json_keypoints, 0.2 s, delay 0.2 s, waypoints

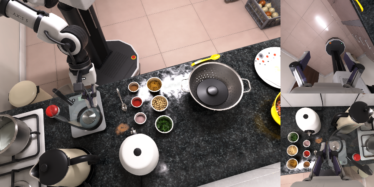R 538 -557 297, 28 -44 -86, -74 -67 10, 7. L 564 247 430, 0 0 -100, 0 -100 0, 96. Camera 829 -641 872, -25 31 -92, 86 50 -7
{"right": {"points": [505.0, -504.5, 399.9, 548.2, -547.8, 295.8, 528.3, -565.9, 298.5]}, "left": {"points": [564.2, 246.6, 549.8, 563.8, 188.7, 429.8, 563.8, 304.7, 429.9]}}

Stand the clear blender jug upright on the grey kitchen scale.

{"right": {"points": [454.1, -506.8, 329.1, 485.8, -557.2, 224.5, 469.7, -568.7, 227.0]}, "left": {"points": [564.2, 247.2, 549.6, 564.0, 189.3, 429.6, 564.0, 305.3, 429.7]}}
